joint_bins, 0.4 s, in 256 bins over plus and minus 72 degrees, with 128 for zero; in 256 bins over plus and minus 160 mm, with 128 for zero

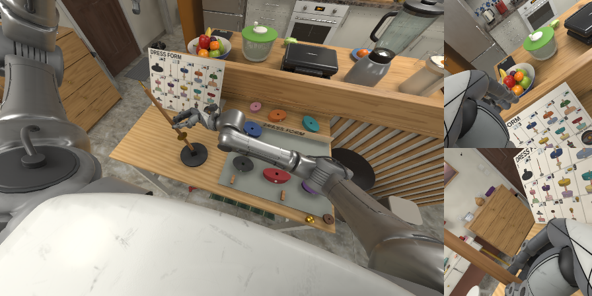R joints 48 11 -70 104 43 -29 97, 424 314 205, -59 78 -23, 81 55 -21, 6, tips 17 39 133, 25 62 135, 6 62 135, -10 41 63. L joints 60 69 -8 121 77 -113 50, 569 362 524, 0 0 -100, -100 0 0, 104, tips 9 10 133, 25 -112 135, 7 -113 135, -11 -113 131. Torso joints 815. Base. Camera 120 24 657, 49 16 -86, 31 -95 0

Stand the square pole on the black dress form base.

121 133 127 131 129 145 120 0 128 128 128 128 128 128 128 128 128 128 128 128 128 128 128 128 128 128 128 255 128 128 128 128 128 128 128 128 128 128 128 128 128 128 128 128
